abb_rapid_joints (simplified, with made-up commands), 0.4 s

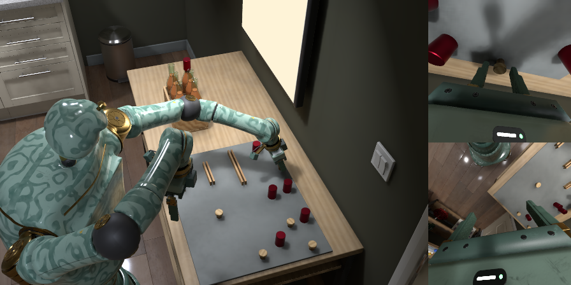R joints 135 5 -96 98 158 -101 119, 346 45 1180, 0 0 -100, 0 100 0, 110. L joints 67 57 -70 60 87 -72 56, 580 545 864, 30 17 -94, -50 87 0, 46. Torso joints 334. Base. Camera 632 -703 2161, -18 70 -69, 97 23 -1
T_ROB_R: MoveAbsJ [134.9,5.5,-96.2,98.0,158.3,-100.7,119.3], v10, fine, tool0;
T_ROB_R: g_MoveTo 110.0;
T_ROB_L: MoveAbsJ [67.3,56.9,-69.7,60.2,86.7,-71.9,55.8], v10, fine, tool0;
T_ROB_L: g_MoveTo 46.1;
Set_torso [333.9];
Set_base [0.0,0.0,0.0];

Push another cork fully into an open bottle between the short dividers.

T_ROB_L: MoveAbsJ [67.3,56.9,-69.7,60.0,86.7,-71.8,55.7], v10, fine, tool0;
T_ROB_L: g_MoveTo 6.1;
Set_base [0.2,-0.1,0.0];
